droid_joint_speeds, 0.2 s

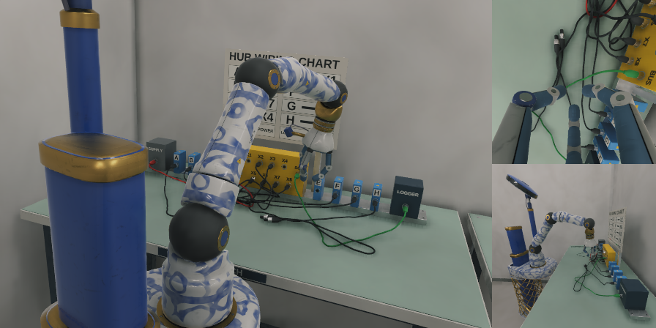R joints -9 33 -19 74 22 77 -10, 590 21 151, 1 20 -98, 100 -5 0, 28, tips 0 -22 147, 19 11 147, -19 11 146. Torso joints 472. Base. Camera -485 -437 545, 81 51 -31, 55 -83 6

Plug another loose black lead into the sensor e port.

[0.03, 0.05, 0.42, 0.45, -0.05, -0.27, -1.23, 0.80, 0.000, 0.000, 0.000, 0.000, 0.000, 0.000, 0.000, 0.000, 0.000, 0.000, 0.000, 0.000, 0.00]
